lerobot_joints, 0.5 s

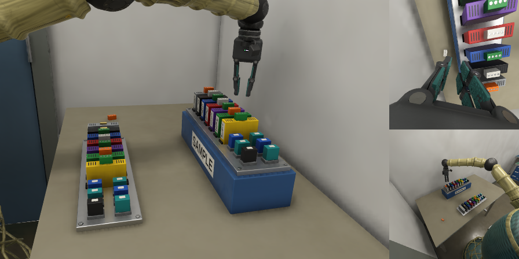R joints 113 14 61 61 -58 -83 -26, 935 -38 192, -1 1 -100, -91 42 1, 23. Torso joints 555. Base. Camera 542 -950 435, 24 90 -37, 97 -24 5
{"j1.pos": 113.3, "j2.pos": 14.1, "j3.pos": 61.0, "j4.pos": 61.3, "j5.pos": -58.3, "j6.pos": -82.7, "j7.pos": -26.0, "grip.pos": 20, "t1.pos": 555.3, "forward.pos": 0.0, "left.pos": 0.0, "turn_left.pos": 0.0}

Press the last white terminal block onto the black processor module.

{"j1.pos": 105.7, "j2.pos": 11.7, "j3.pos": 59.2, "j4.pos": 55.5, "j5.pos": -61.1, "j6.pos": -77.5, "j7.pos": -36.2, "grip.pos": 20, "t1.pos": 555.4, "forward.pos": 0.0, "left.pos": 0.1, "turn_left.pos": 0.0}
